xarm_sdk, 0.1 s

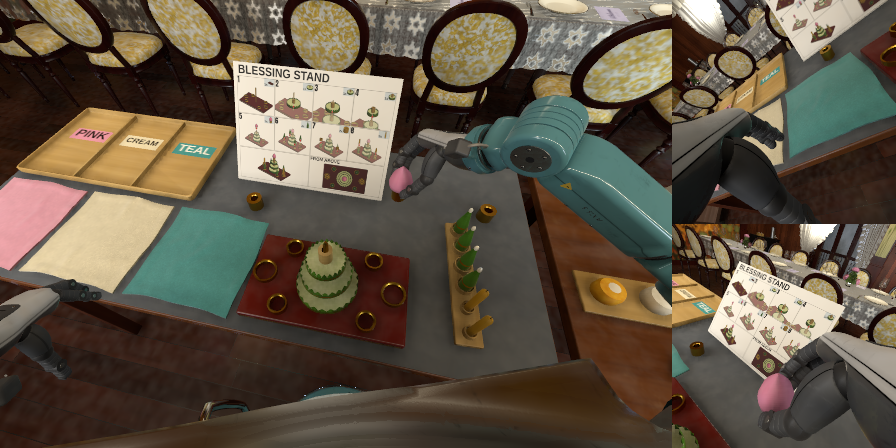R 457 -177 236, 1 47 -88, 100 -3 0, 33, tips 15 19 124, 21 69 125, 4 65 125. L 295 379 144, 0 0 -100, -100 0 0, 96, tips 15 12 123, 21 -106 124, 4 -106 125. Base. Head -8 55. Camera 121 -10 609, 57 -8 -82, -14 -99 0
right.set_servo_cartesian([457.1, -177.2, 235.8, -179.8, -27.9, 88.4])
right.set_gripper_position(290)
right.move_thumb(15.4, 19.2, 124.4)
right.move_index(20.7, 68.6, 125.1)
right.move_middle(4.0, 65.3, 125.0)
left.set_servo_cartesian([294.8, 378.8, 144.3, 180.0, 0.0, -90.0])
left.set_gripper_position(850)
left.move_thumb(15.1, 11.9, 123.1)
left.move_index(21.2, -105.6, 124.3)
left.move_middle(4.1, -106.2, 125.3)
base.move(0.0, 0.0, 0.0)
head.move(-8.0, 55.0)

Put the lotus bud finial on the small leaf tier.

right.set_servo_cartesian([433.9, -139.1, 246.8, -179.9, -28.2, 94.9])
right.set_gripper_position(157)
right.move_thumb(15.5, 36.2, 121.4)
right.move_index(20.2, 59.1, 123.0)
right.move_middle(4.7, 61.1, 123.6)
left.set_servo_cartesian([294.9, 378.8, 144.3, 180.0, 0.0, -90.0])
base.move(0.1, 0.0, 0.0)
